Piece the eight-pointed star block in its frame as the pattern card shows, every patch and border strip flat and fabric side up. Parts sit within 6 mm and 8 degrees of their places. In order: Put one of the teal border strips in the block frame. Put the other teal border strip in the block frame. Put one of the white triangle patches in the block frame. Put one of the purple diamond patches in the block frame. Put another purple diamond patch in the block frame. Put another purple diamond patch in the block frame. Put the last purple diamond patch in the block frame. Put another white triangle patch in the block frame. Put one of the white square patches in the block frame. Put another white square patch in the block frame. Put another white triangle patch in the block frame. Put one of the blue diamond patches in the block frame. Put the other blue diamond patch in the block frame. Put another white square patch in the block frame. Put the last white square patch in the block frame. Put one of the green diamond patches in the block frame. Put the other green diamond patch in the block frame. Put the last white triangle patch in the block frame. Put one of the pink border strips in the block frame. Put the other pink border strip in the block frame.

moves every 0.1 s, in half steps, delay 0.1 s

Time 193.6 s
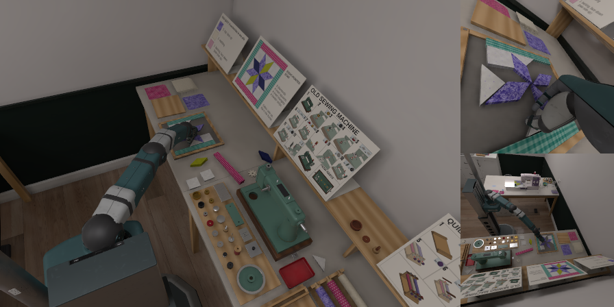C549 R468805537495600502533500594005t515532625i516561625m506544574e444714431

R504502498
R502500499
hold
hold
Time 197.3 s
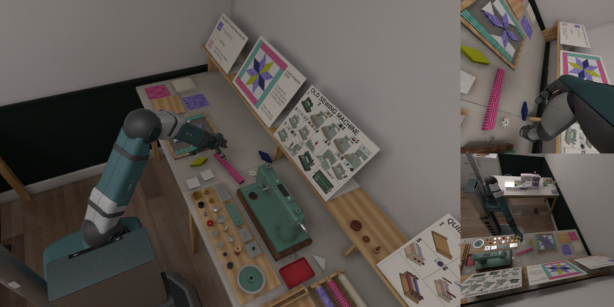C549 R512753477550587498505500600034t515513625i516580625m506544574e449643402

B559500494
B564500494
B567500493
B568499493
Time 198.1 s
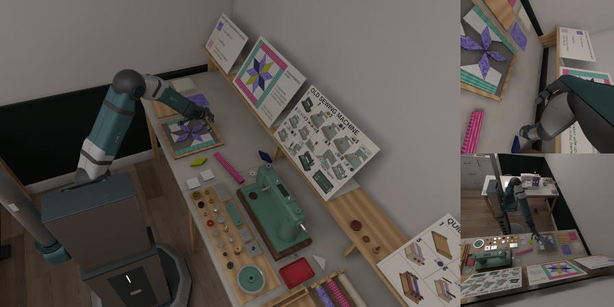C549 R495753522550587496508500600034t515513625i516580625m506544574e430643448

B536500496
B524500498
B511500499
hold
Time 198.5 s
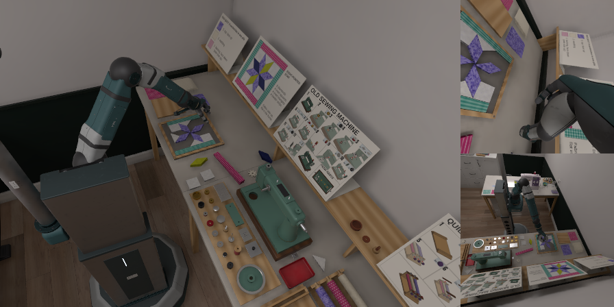C549 R491753533550586495509500600034t515513625i516580625m506544574e426643458

hold
hold
hold
R500502500
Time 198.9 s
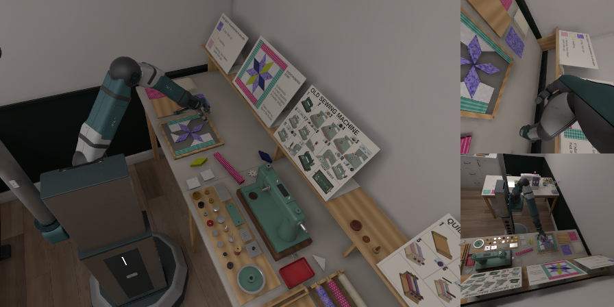C549 R491753533550587495509500600034t515513625i516580625m506544574e426643458

R502510499e500510500
R500524500e500526500
R500540500e500540500
R500550500e501546502
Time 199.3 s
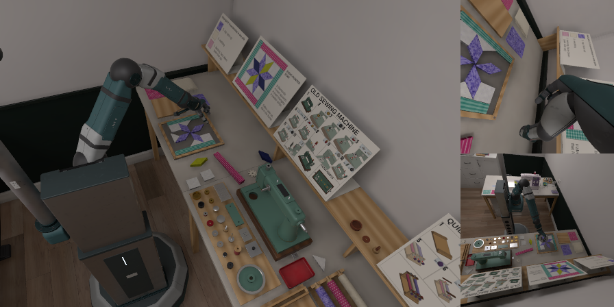C549 R491756533550587495509500600034t515513625i516580625m506544574e426647458

R500556500e504550505
R500550500e502546504
R500544500e500542500
R500540500e499540498
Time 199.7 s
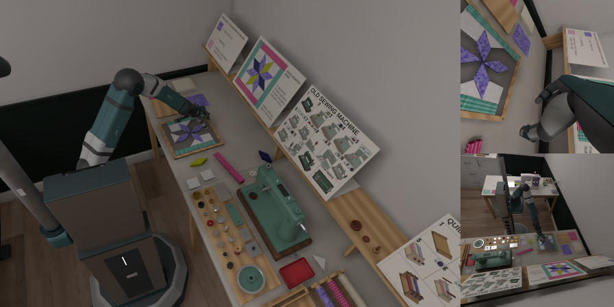C549 R491767533550587495509500600034t515513625i516580625m506544574e427657459

R502540499500500500500e499542498
R502542499e499544498
R500542500e499544498
R499546498e500544500
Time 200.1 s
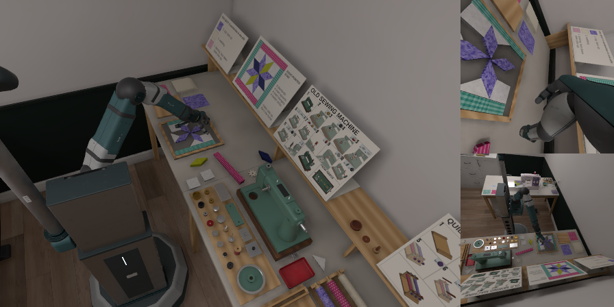C549 R491776533550586495509500600034t515513625i516580625m506544574e427666459

R500544500e500542500
R500538500e499540498
R500524500e495532493
R498510501
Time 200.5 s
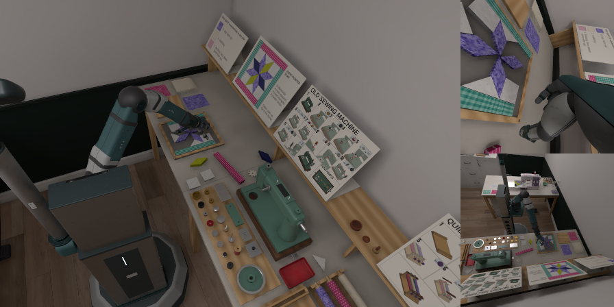C549 R491785533550587495509500600034t515513625i516580625m506544574e426675458

hold
hold
hold
hold
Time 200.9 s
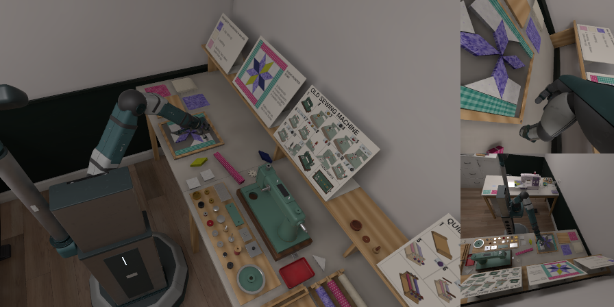C549 R491785533550587495509500600034t515513625i516580625m506544574e426675458

R515504494500502500500
R533508490500506500500
R555512487500510500500
R572512484500512500500
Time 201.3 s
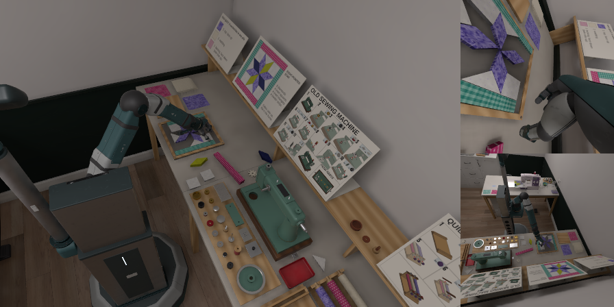C549 R497786531550587493513500599034t515513625i516580625m506544574e429677459

R579512481500512500500
R581512480500512500500
R582514477500512500500
R583516474502512499500
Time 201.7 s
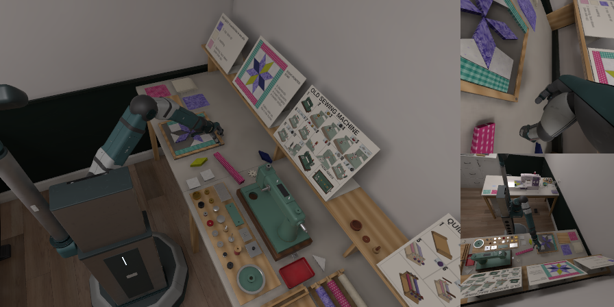C549 R513789527548587488522501598034t515513625i516580625m506544574e437683459

R582514473501512497500
R584512472499512498500
R585512474500512500500
R584514476500512500500
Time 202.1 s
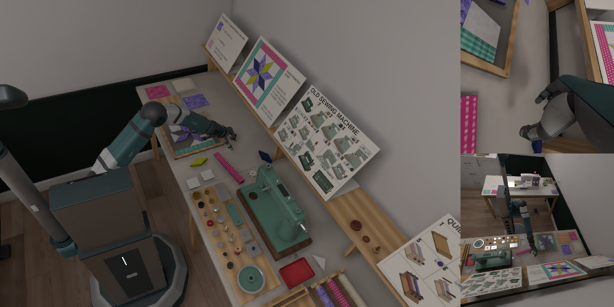C549 R531792522547587484531501595034t515513625i516580625m506544574e446690459

R582514477501510497500
R581514475501510497500
R582514477499510498500
R583514481500510500500
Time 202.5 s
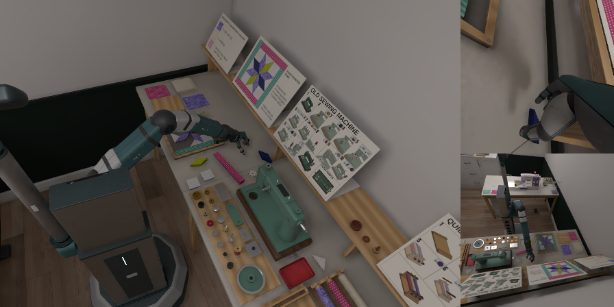C549 R548795517546586481538500593034t515513625i516580625m506544574e454699458

R585514489500508500500
R582512499501506497500
R578514503501506497500
R570516504
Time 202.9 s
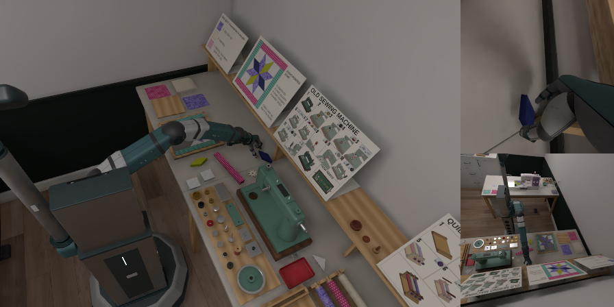C549 R565798516545586478543500590034t515513625i516580625m506544574e462715458

R549520502
R526524504
R509516505502500499500
R502510504
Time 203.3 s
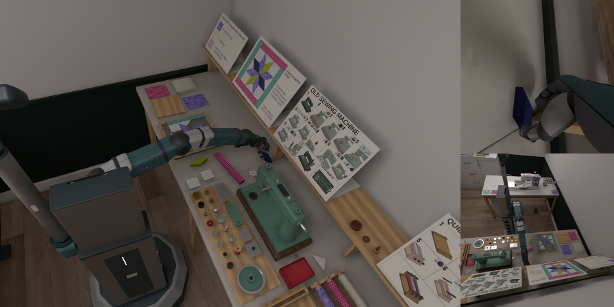C549 R572802516545586478544500590034t515513625i516580625m506544574e465728459

R501506502
R501508502
R501510502
R500510500
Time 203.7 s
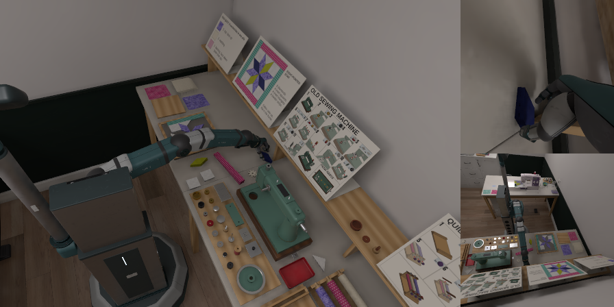C549 R572804517545586478544500590034t515513625i516580625m506544574e465730459

R500506500
R500504500500500500500
hold
hold
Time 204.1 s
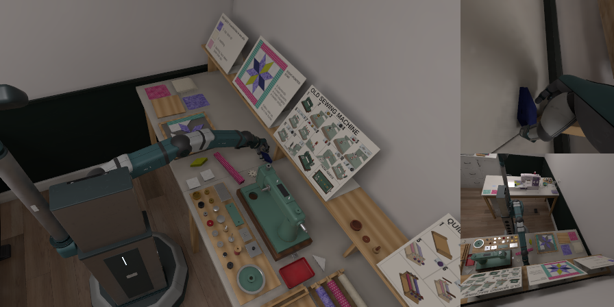C549 R572805517545586478544500590034t515513625i516580625m506544574e465731459

hold
R500502500
Rt500507500i500495500
R500502500
hold
Rt500504500i500496500
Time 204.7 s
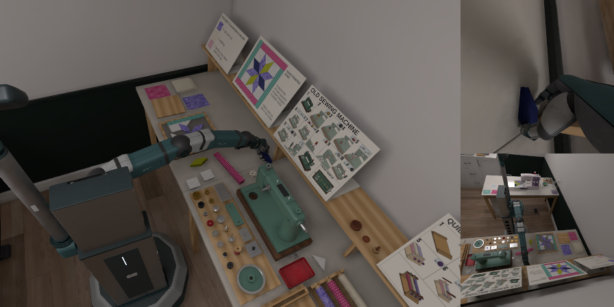C549 R572805517545586478544500590026t515518625i516576625m506544574e465731459

Rt500504500i500496500
Rt500504500i500496500
Rt500502499i500499500
Rt500503499i500497500m500500498
Rt500505499i500496499m500500497
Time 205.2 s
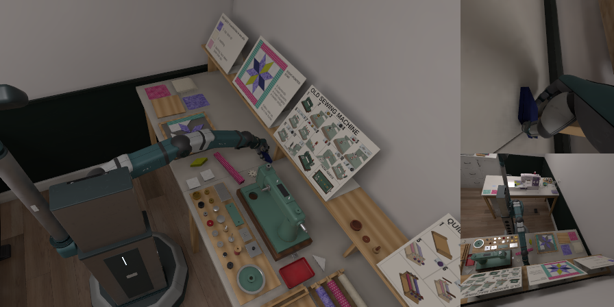C549 R572805517545586478544500590023t516520624i515574625m506544574e465731459

Rm500500497
Rm500500497
hold
hold
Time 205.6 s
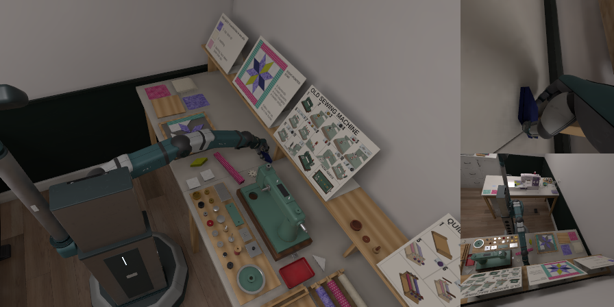C549 R572805517545586478544500590022t515521624i515574625m506544570e465731459

R499498498
R499494498
R499492498
R497492499
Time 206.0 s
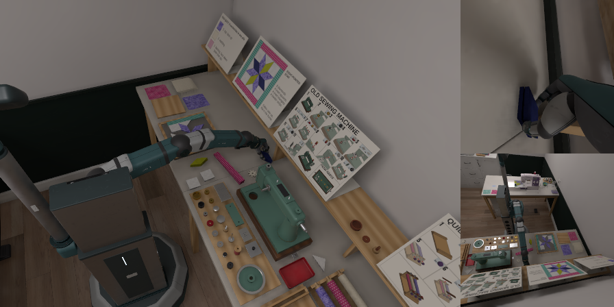C549 R572804516545586478544500590022t515521624i515574625m506544569e465730459

R488484497
R475474493
R454470481
R435474467
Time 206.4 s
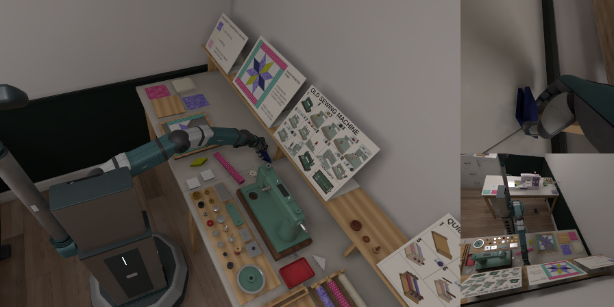C549 R567800515546586478544500590022t515521624i515574625m506544569e463718458

R422478458
R418482453498500501500
R421484450
R423484449
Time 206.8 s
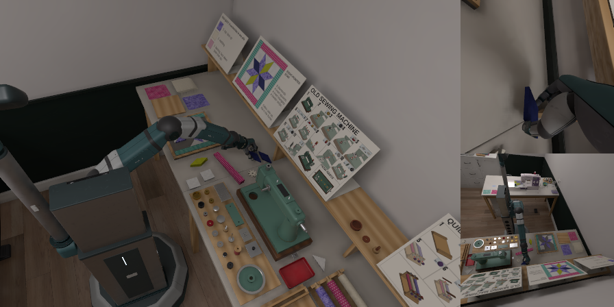C549 R550796506546586478543499590022t515521624i515574625m506544569e455697453

R426486445
R427486445
R429486444499502503500
R427486445
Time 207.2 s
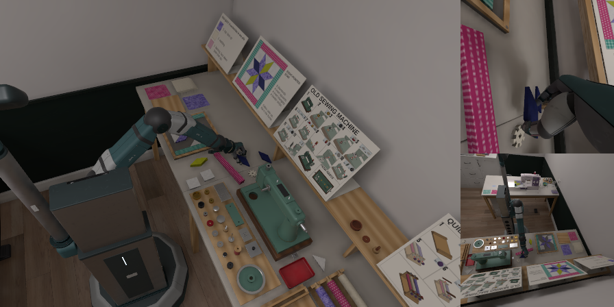C549 R535793495546586478544500590022t515521624i515574625m506544569e447684448

R427486445501502502500
R427486445500502500500
R428486442498504501500
R431486438499504503500
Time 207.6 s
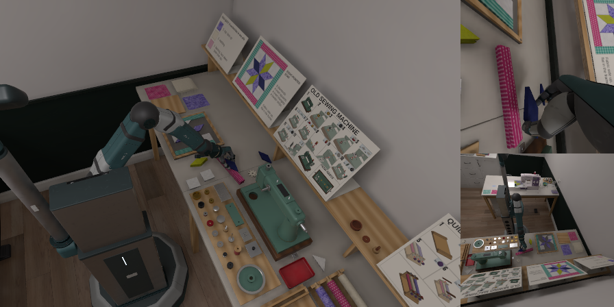C549 R519790483546586477545499589022t515521624i515574625m506544569e437674442

R442488427499508503500
R457490418498512501500
R476492412500514500500
R495494408498518501500
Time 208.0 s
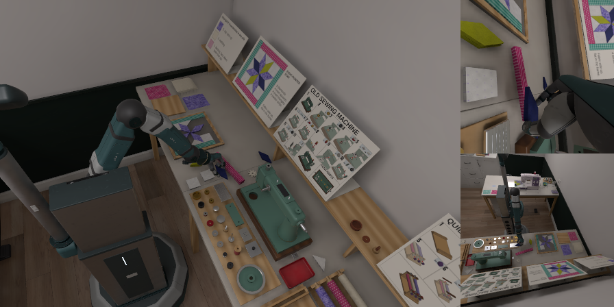C549 R509788468544586474552499586022t515521624i515574625m506544569e430667434

R509496406498520501500
R518500407498522501500
R522500407500522500500
R524500406500522500500
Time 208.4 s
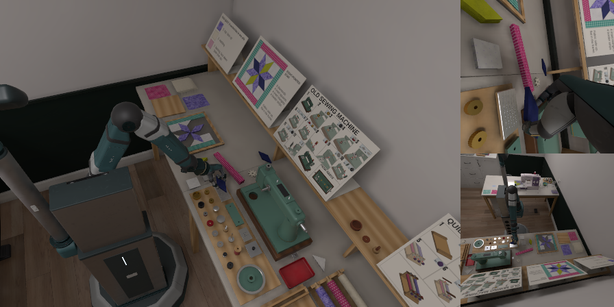C549 R511787449539586468564500577022t515521624i515574625m506544569e430666428

R522500405498522501500
R519500404498522501500
R518500407500522500500t499504500i501496500m500500499
R517500414499520498500
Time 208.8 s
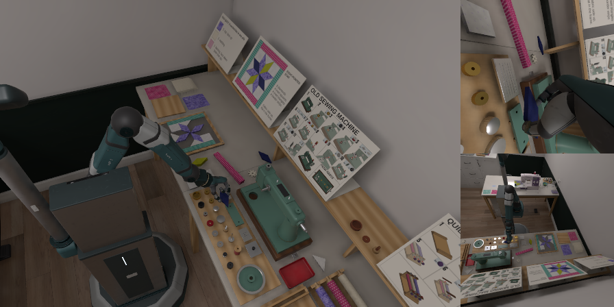C549 R515787430533587463575500566022t515521624i515574625m506544569e431666422

R511500432497514499500
R508498453498510501500
R504498474
R501500488
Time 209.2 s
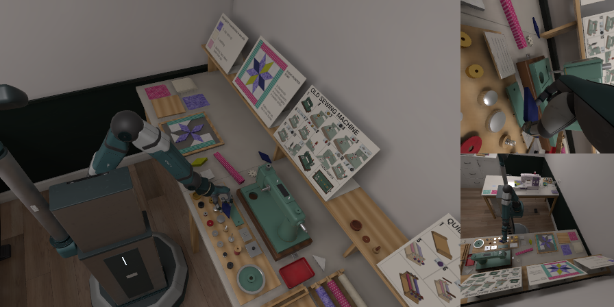C549 R517787420530586460580500560022t514521625i516574625m506544568e432666419

hold
hold
hold
B504500499
Rt502504499i500496499 B511500500
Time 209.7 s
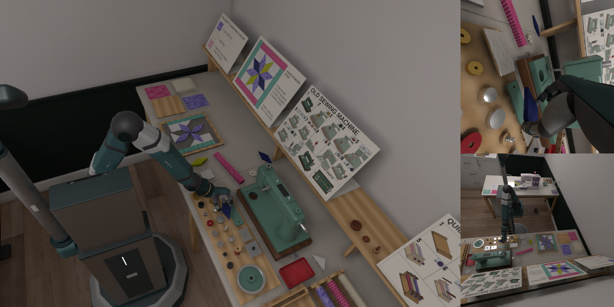C549 R517787420530586460580500560022t514521625i516574625m506544568e432666419

B520500500
B528500500
B536500500
B543500501
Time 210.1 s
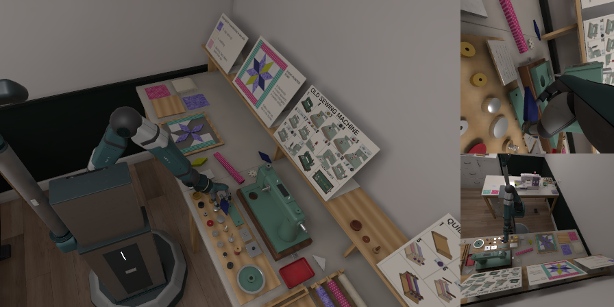C549 R513787428530586460580500560022t516521624i516574625m506544568e428666429

B550500501
B556500501
B561500501
B565500501
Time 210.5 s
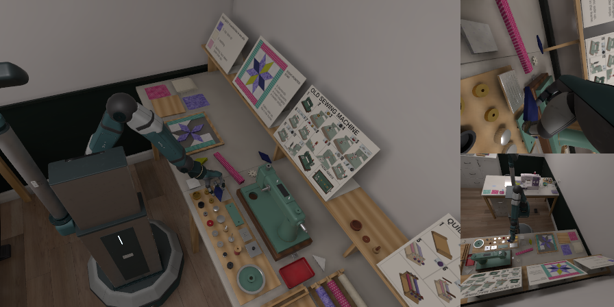C549 R505787448530586460580500560022t516521624i516574625m506544568e419666450

Rt499504500 B570500501
B572500501
B573500501
B574500501
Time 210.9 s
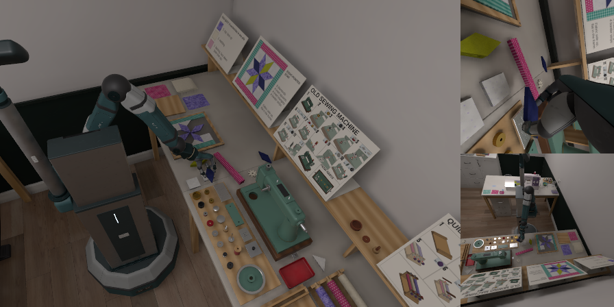C549 R493787476530586460579500561022t515521625i516573625m506544568e407666477

B575500501
B574500501
B571500501
B568500501
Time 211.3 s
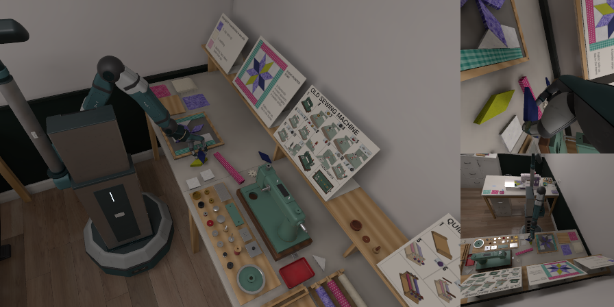C549 R481787504530586460579500561022t515521625i516573625m506544568e395666505

B564500501
B559500501
B553500501
B547500501
